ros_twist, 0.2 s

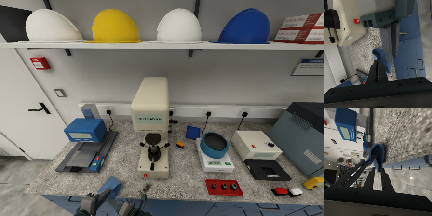R 340 303 877, 38 87 -32, -13 -29 -95, 21. L 367 315 926, 74 -9 -67, -66 8 -75, 5. Camera 141 6 1658, 83 2 -56, 3 -100 0

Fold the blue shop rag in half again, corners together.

right_twist: {linear: {x: -0.032, y: -0.077, z: 0.009}, angular: {x: 0.00, y: 0.00, z: 0.00}}
right_gripper: {position: 0.021}
left_twist: {linear: {x: 0.000, y: 0.000, z: 0.000}, angular: {x: 0.00, y: 0.00, z: 0.00}}
left_gripper: {position: 0.000}
